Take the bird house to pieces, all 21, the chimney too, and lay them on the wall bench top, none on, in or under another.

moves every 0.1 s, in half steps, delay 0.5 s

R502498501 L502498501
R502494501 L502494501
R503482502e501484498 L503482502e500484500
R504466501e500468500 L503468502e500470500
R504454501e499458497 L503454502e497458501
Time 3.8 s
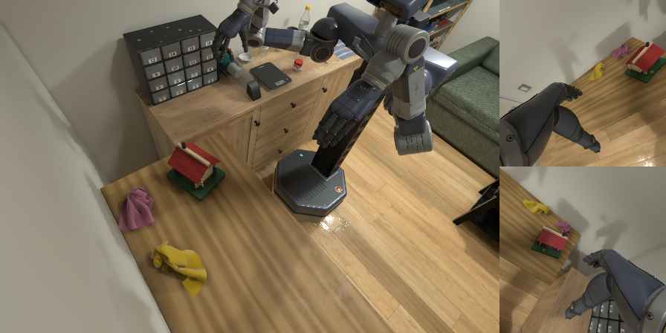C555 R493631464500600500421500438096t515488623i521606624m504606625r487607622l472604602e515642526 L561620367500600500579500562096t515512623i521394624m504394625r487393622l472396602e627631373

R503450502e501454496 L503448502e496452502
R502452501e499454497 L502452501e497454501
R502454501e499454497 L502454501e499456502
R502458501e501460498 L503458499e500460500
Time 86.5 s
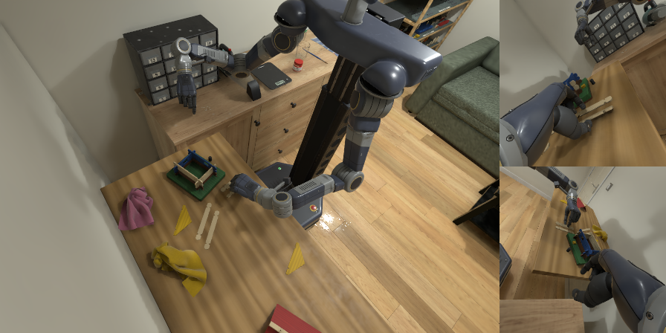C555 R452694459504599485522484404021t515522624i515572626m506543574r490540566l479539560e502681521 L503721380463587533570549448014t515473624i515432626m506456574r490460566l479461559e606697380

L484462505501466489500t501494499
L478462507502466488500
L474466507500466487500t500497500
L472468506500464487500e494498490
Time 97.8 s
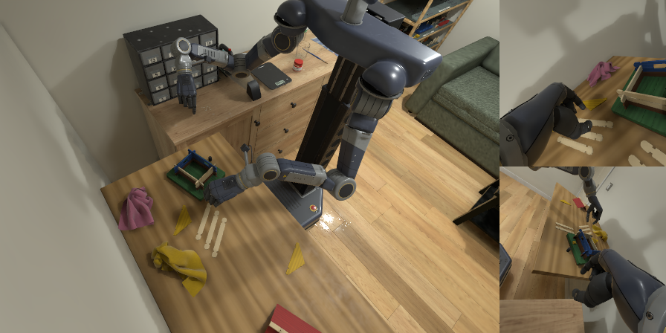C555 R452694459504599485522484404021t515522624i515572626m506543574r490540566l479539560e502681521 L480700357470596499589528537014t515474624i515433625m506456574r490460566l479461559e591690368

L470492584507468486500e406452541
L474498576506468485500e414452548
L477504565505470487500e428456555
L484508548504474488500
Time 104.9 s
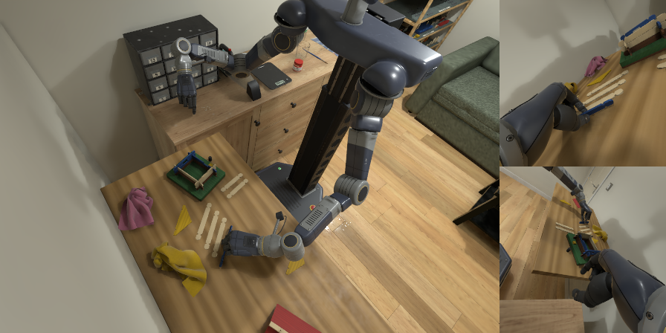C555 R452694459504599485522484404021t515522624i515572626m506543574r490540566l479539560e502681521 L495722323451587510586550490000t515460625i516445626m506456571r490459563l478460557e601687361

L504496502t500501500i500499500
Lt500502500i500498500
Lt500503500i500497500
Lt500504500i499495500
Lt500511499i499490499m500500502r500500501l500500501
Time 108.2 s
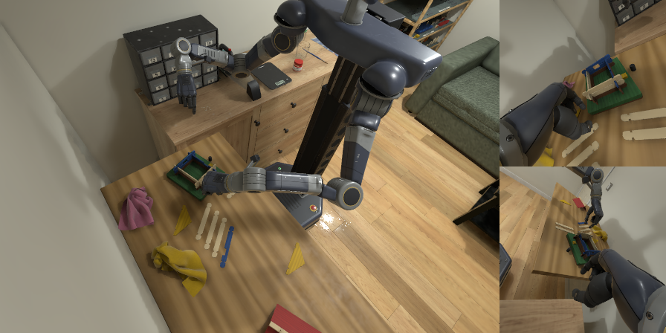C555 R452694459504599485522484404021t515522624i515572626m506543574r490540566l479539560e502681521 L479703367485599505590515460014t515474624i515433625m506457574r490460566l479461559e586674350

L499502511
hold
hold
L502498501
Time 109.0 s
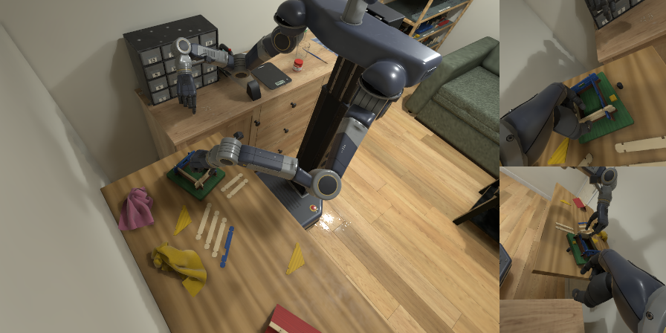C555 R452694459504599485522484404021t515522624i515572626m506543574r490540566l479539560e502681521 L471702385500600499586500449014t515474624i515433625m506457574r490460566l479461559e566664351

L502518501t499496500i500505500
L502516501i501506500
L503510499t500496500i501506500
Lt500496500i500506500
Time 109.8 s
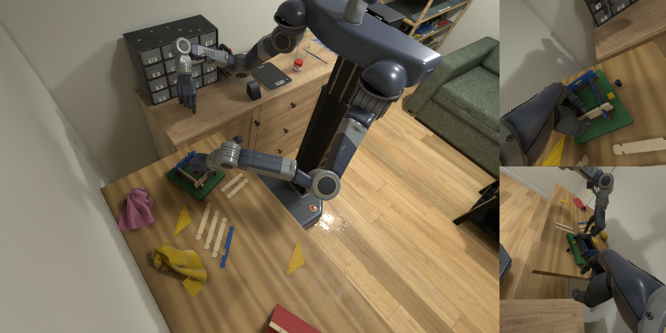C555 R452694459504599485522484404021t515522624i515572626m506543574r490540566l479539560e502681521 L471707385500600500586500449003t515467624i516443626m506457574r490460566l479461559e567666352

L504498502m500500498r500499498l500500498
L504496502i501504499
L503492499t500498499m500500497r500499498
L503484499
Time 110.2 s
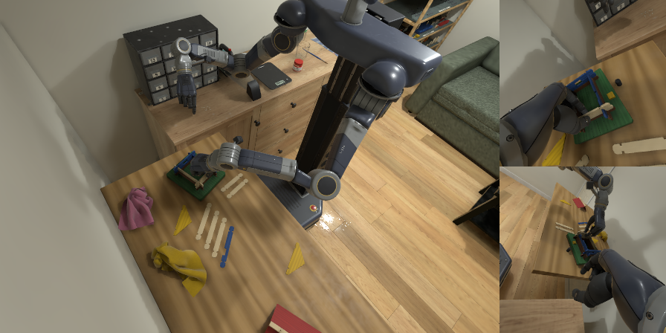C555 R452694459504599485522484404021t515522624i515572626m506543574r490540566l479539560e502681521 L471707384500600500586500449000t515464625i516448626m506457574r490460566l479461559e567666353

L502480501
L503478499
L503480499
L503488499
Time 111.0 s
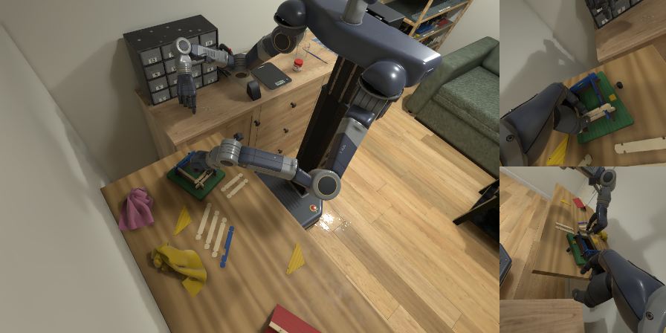C555 R452694459504599485522484404021t515522624i515572626m506543574r490540566l479539560e502681521 L471703385500600500586500449000t515464624i517448626m506457571r490459563l479461557e566665352

L558502480517506520500e583548496
L577508473517506520500e601556505
L593520469517506520500e612564522
L597532469517506520500e613566543
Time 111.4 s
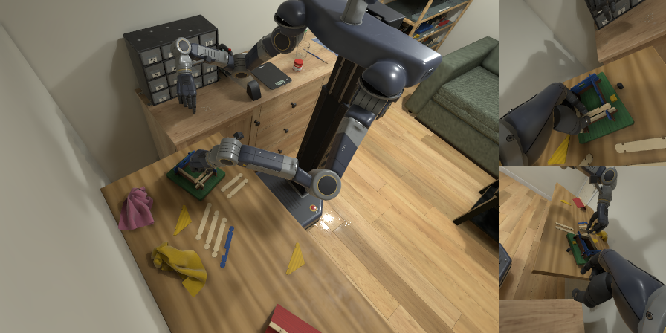C555 R452694459504599485522484404021t515522624i515572626m506543574r490540566l479539560e502681521 L471702385499600500586501448000t515464624i517448626m506457571r490459563l479461557e566665352

L594544472517506520500
L583554475516506517500
L561556482516506517500
L542554488516506517500
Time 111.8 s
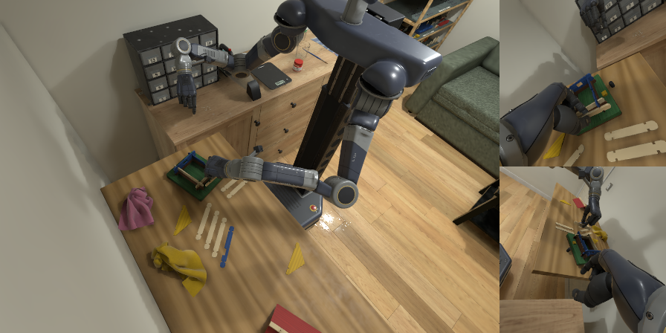C555 R452694459504599485522484404021t515522624i515572626m506543574r490540566l479539560e502681521 L484703380484598513582520446000t515464624i517448626m506457571r490459563l479461557e584675351

L527544492511506513500t501497499i500502499r500500499l500499499
L513530496507504508500
L507514499
L504504500
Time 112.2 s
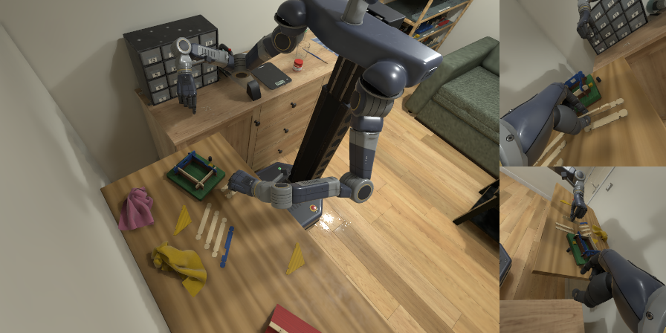C555 R452693459504599485522484404021t515522624i515572626m506543574r490540566l479539560e502681521 L502713375470592525575539447000t515464624i517448626m506457571r490459563l479461557e606689365

hold
hold
Lt500499500i500501500
L503498499t500501500i500501500
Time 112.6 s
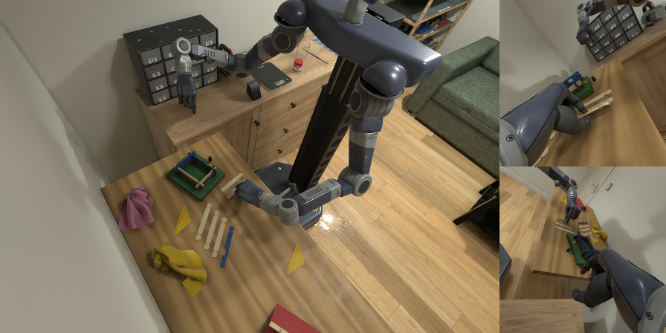C555 R452694459504599485522484404021t515522624i515572626m506543574r490540566l479539560e501681521 L507721374462586533569550448000t515464624i517448625m506457571r490459563l478460557e610694374

Lt500502500i500499500
Lt500503500i500497500
Lt500504500i499495500
Lt500508500i499489500m500500501r500500501l500500501
Li499488500m500500502r500500502
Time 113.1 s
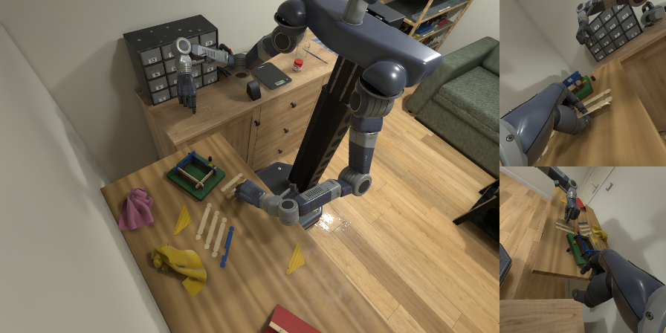C555 R452694459504599485522484404021t515522624i515572626m506543574r490540566l479539560e502681521 L507721374463587533569550448000t515464624i517448626m506457571r490459563l478460556e610694374

Li499490500m500500502l500500502
Lm500500502r500500502
L503500499t500504501m500500502
Lr500501501l500501501
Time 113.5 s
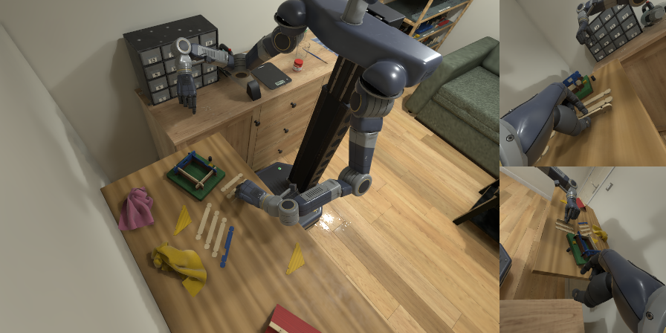C555 R452694459504599485522484404021t515522624i515572626m506543574r490540566l479539560e502681521 L507721373463587533569550448001t515467624i516445626m506457571r490459563l478460556e610694374

Lt500504501r500501501
L503500499t500505501
L505500498l501500501
L509498496t500506501
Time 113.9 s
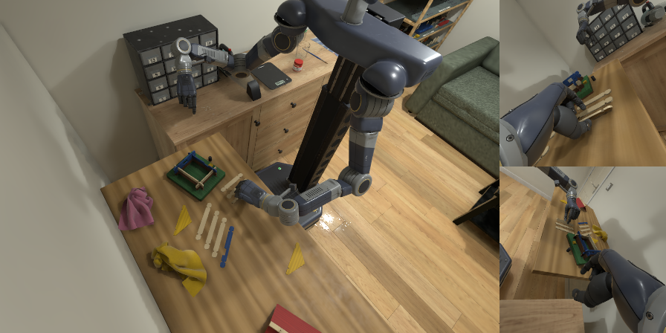C555 R452694459504599485522484404021t515522624i515572626m506543574r490540566l479539560e502681521 L507721373463587533569550448011t515471624i515434626m506457573r490459565l478460558e610694374

L510494494t499506501
L513488493
L514482491
L501478498497498496500t500498500e503490481
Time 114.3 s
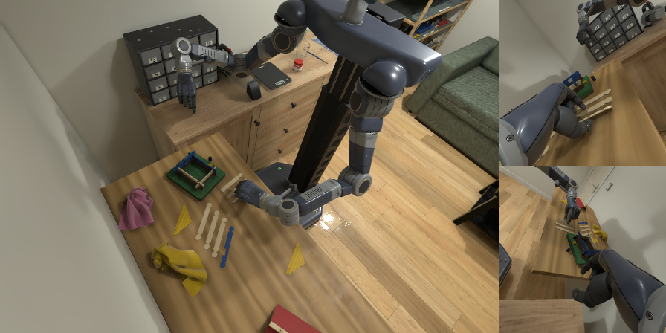C555 R452694459504599485522484404021t515522624i515572626m506543574r490540566l479539560e502681521 L507721373463587533569550448012t515472624i515433626m506457574r490460566l478461559e610694374

L477478509494498490500t500497500
L451474520489498487500
L431468529489496487500t500498500
L416466535489494487500
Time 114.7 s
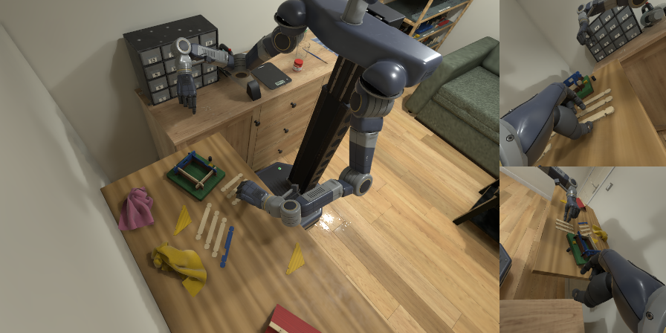C555 R452694459504599485522484404021t515522624i515572626m506543574r490540566l479539560e502681521 L509720372463587533569550448017t515477625i515433626m506457574r490460566l479461560e611694374

L408466538490494486500
L405468539489496487500
L405470539487496486500e392440460
L403474540487494486500e387434475
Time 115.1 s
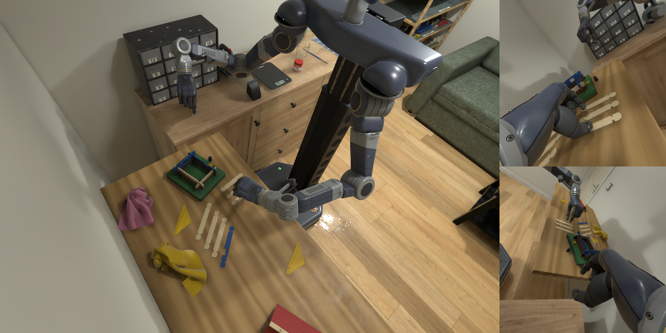C555 R452693459504599485522484404021t515522624i515572626m506543574r490540566l479539560e502681521 L504715373468590528573542446015t515475625i515433626m506457574r490460566l479461560e609691368

L403476540489494487500e383434495
L405476539489496487500
L406478537489496487500
L417484533488494489500
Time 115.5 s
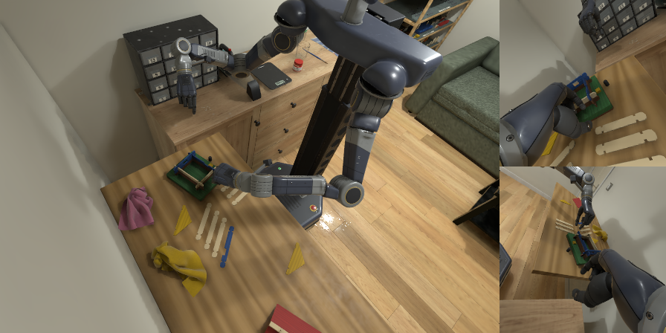C555 R452694459504599485522484404021t515522624i515572626m506543574r490540566l479539560e502681521 L485708381478596519579529446014t515474625i515433626m506457574r490460566l479461560e590681356

L431492529488494489500
L449498521489496490500
L468502513493498492500
L484502505
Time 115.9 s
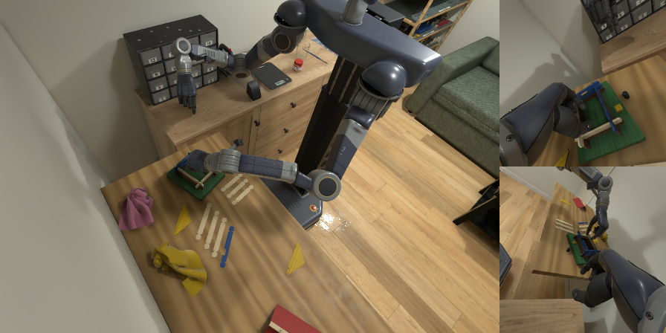C555 R452694459504599485522484404021t515522624i515572626m506543574r490540566l479539560e502681521 L463703389489599510583515446014t515474625i515433626m506457574r490460566l479461560e565666354

hold
L503500499
hold
hold
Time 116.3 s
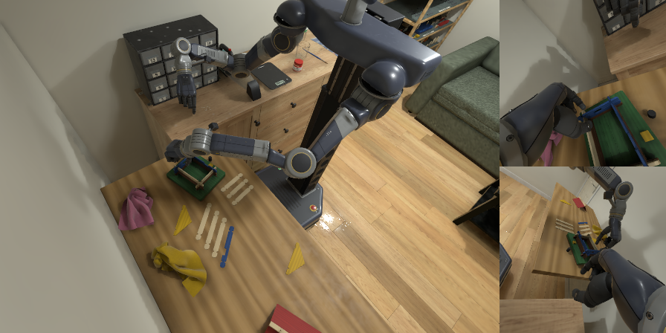C555 R452694459504599485522484404021t515522624i515572626m506543574r490540566l479539560e502681521 L447701395498600501585502448014t515474625i515433626m506457574r490460566l479461560e546655365

hold
hold
L505498498
hold
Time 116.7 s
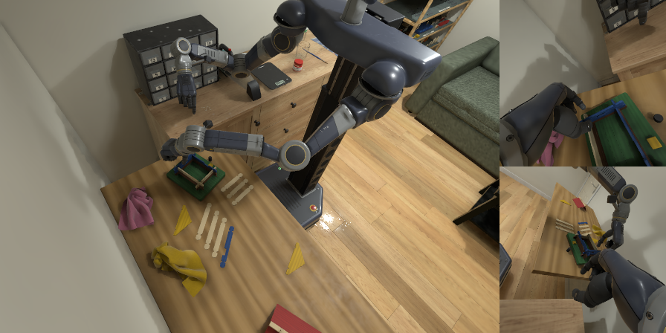C555 R452694459504599485522484404021t515522624i515572626m506543574r490540566l479539560e502681521 L445702396500600500586500448014t515474625i515433626m506457574r490460566l479461560e543653368

hold
hold
L502506501t500494500i500505500
L504516502
L504520502t500494500i500506500
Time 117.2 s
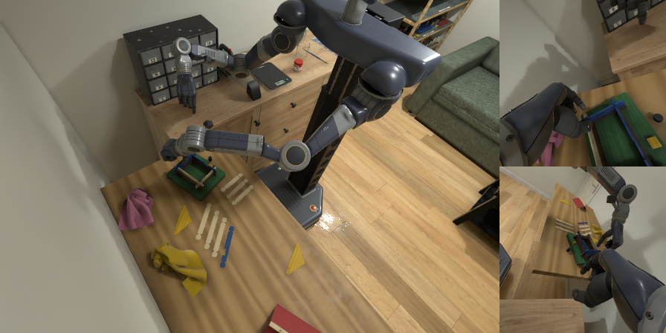C555 R452694459504599485522484404021t515522624i515572626m506543574r490540566l479539560e502681521 L445702396500600500586500448014t515474625i515433626m506457574r490460566l479461560e543653368

L503518499t500494500i501506500
L503512499t500494500i501506500
L504508500t500494500i501506500
Lt500494500i501506500
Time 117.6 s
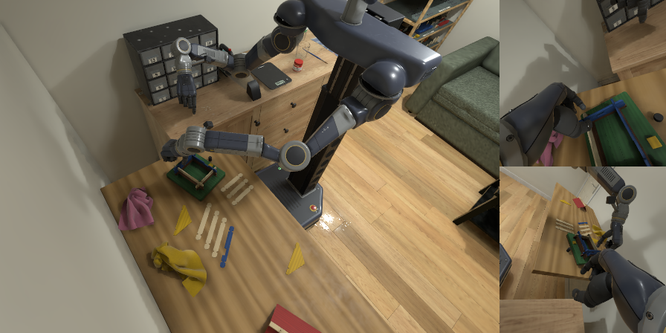C555 R452694459504599485522484404021t515522624i515572626m506543574r490540566l479539560e502681521 L445703396500600500586500448011t515472625i515435626m506457574r490460566l479461560e543653368

Lt500494500i501506500
Lt500496499i500504499
Lt500496498i500504498m500500498r500500498l500500498
hold
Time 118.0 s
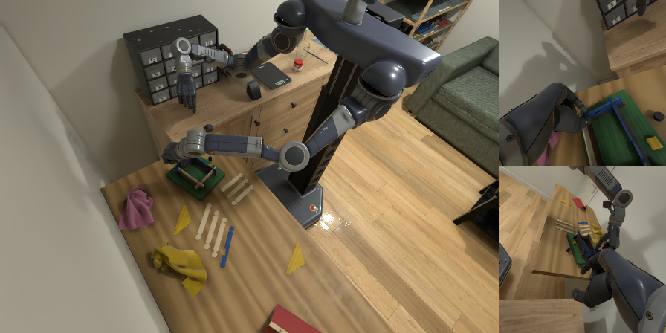C555 R452694459504599485522484404021t515522624i515572626m506543574r490540566l479539560e502681521 L445707396500600500586500448000t515464625i516442626m506457574r490460566l479461560e543655369

L503498499m500500497r500500498l500500497
L503494499r500499498
L503490499
L504484500
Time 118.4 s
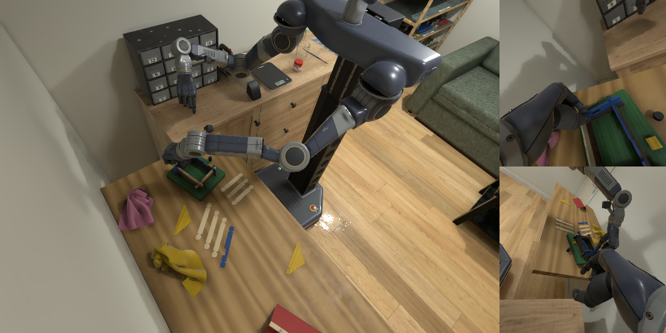C555 R452694459504599485522484404021t515522624i515572626m506543574r490540566l479539560e502681521 L445707396500600500586500448000t515461625i516446626m506457574r490460566l479461560e543655369

L504480500
L503478499e496484495
L503478499
L504486500
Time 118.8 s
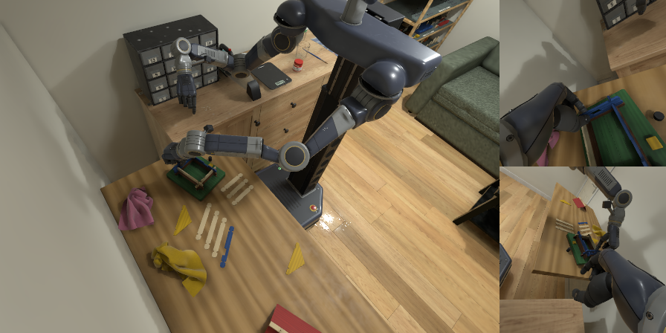C555 R452694459504599485522484404021t515522624i515572626m506543574r490540566l479539560e502681521 L445707396500600500586500448000t515461625i516446626m506457571r490460563l479461557e543655369

hold
hold
L515494492504502505500
L532490483508502511500
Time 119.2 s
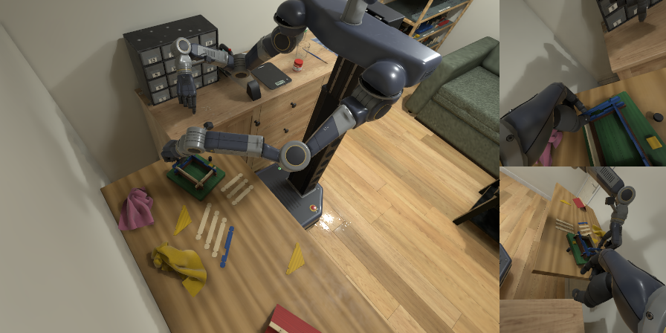C555 R452694459504599485522484404021t515522624i515572626m506543574r490540566l479539560e502681521 L445703396500600500586500448000t515461625i516445626m506457571r490459563l479461557e543653368

L556490471510502514500
L575492460511504513500
L588498451511504513500e594550450
L597502449510504512500
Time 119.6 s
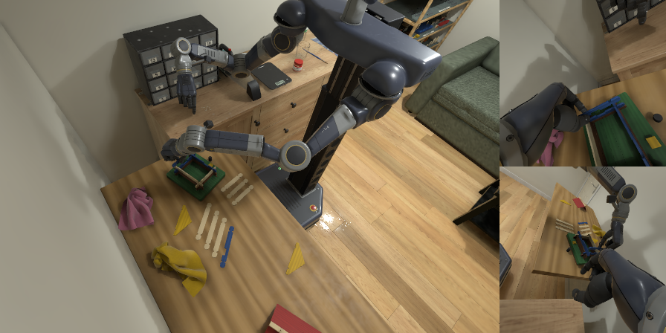C555 R452694459504599485522484404021t515522624i515572626m506543574r490540566l479539560e502681521 L446702396500600500585501448000t515461625i516445626m506457571r490459563l479461557e543652367

L601506449511504510500
L601510449512504511500
L601512449511504513500
L599512448510504512500e600544516
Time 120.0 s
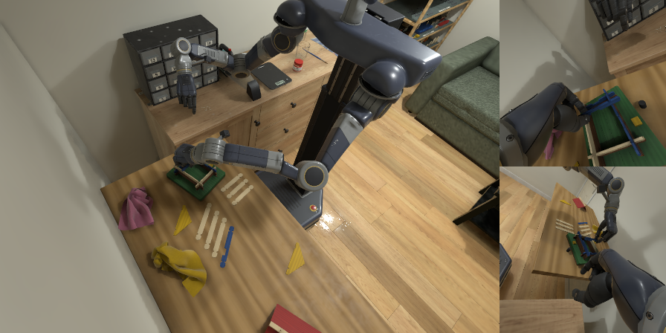C555 R452694459504599485522484404021t515522624i515572626m506543574r490540566l479539560e502681521 L458700389489599508584513447000t515461625i516445626m506457571r490459563l479461557e557661357

L599516448511506510500e592536523
L597524449511506510500e582536534
L588540453511506513500e567538544
L575556460511506513500e548532546
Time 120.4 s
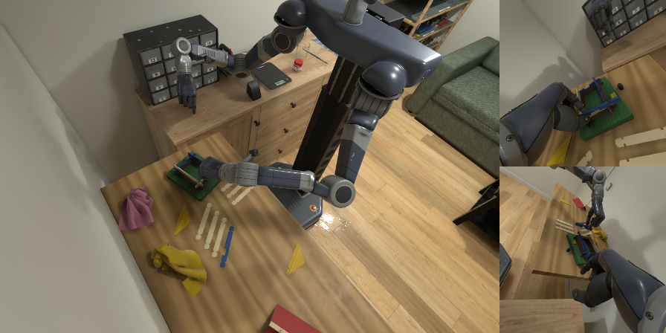C555 R452694459504599485522484404021t515522624i515572626m506543574r490540566l479539560e502681521 L479701378480597516580526446000t515461625i516446626m506457571r490459563l479461557e581674351

L552564473511504510500
L533562484511504510500
L518550491507504508500
L509532496504502505500
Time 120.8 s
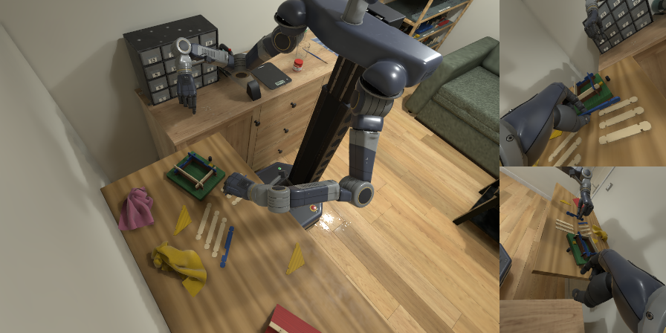C555 R452694459504599485522484404021t515522624i515572626m506543574r490540566l479539560e502681521 L500706366471593524576537447000t515461625i516446626m506457571r490459563l479461557e602684357

L504514500
L504504502
hold
hold
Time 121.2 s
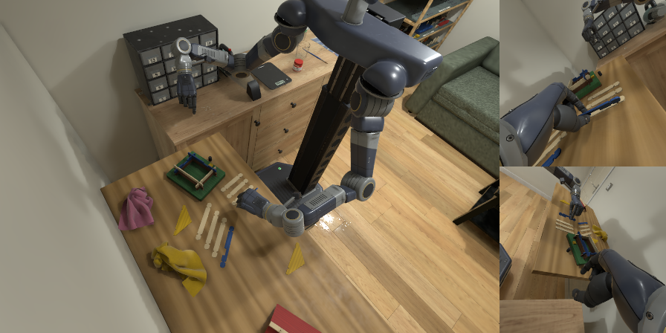C555 R452694459504599485522484404021t515522624i515572626m506543574r490540566l479539560e502681521 L509718361463587532570549448000t515461625i516446626m506457571r490459563l479461557e610690367

hold
hold
hold
L500498500
hold
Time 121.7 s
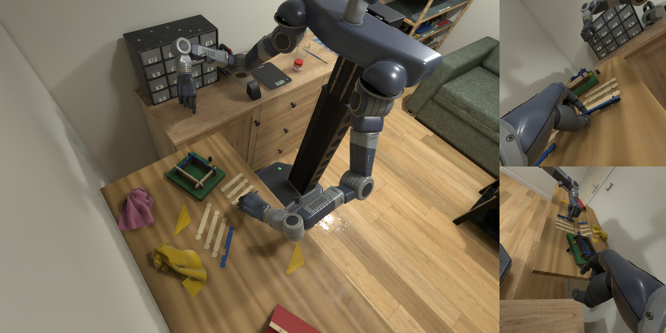C555 R452694459504599485522484404021t515522624i515572626m506543574r490540566l479539560e502681521 L510722361463587533569550448000t515461625i516446626m506457571r490459563l479461557e609691369

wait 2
L503500499t500498500i500502500
Lt500499500i500501500
L503498499t500502500i500499500
Lt500503499i500497499
Lt500504500i499496500
Lt500508500i499492500m500500501r500500501l500500501
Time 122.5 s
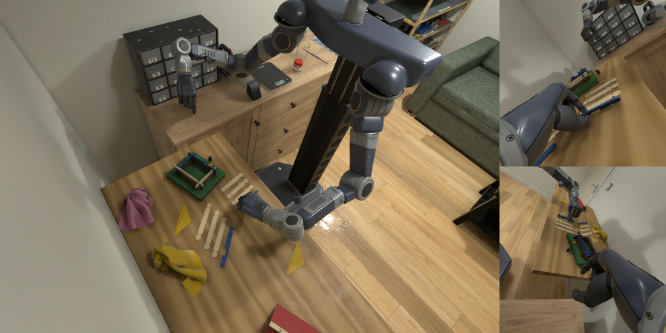C555 R452694459504599485522484404021t515522624i515572626m506543574r490540566l479539560e502681521 L510721361463587533569550448000t515461625i516446626m506457571r490459563l479461557e609691368

Lt500510500i499490500m500500502r500500502l500500502
Lt500509500m500500502
Lt500509500m500500502r500500502l500500502
Lt501508500
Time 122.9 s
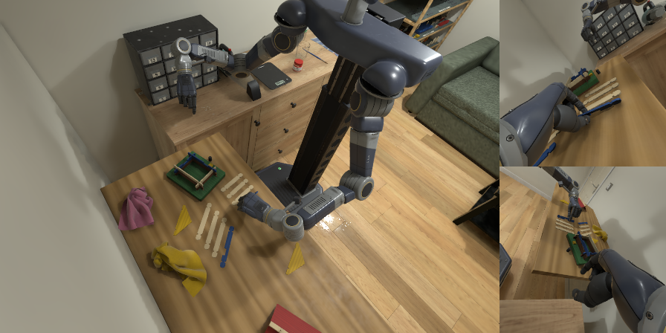C555 R452694459504599485522484404021t515522624i515572626m506543574r490540566l479539560e502681521 L510722361463587533569550448000t515463625i516444626m506457571r490459563l479461557e609691368

Lt501508501i500499500
Lt501508501
Lt500508502
L505500498t500508502
